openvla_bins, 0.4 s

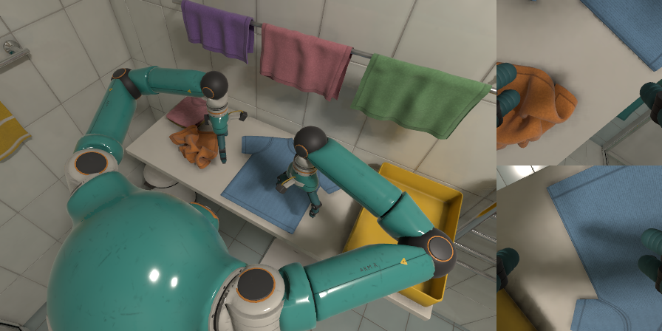R 140 94 797, 2 61 79, -62 -61 49, 97, tips 0 -58 146, 12 56 147, -12 56 147. L -83 -66 918, 2 61 80, 10 79 -60, 97, tips 0 58 146, 12 -56 147, -12 -56 147. Base. Camera 1667, -2 -61 -79

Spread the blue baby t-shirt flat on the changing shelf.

125 136 128 129 139 141 168 128 133 128 128 123 128 128 123 128 129 144 121 130 160 169 167 128 126 127 128 131 127 128 131 127 128 128 128
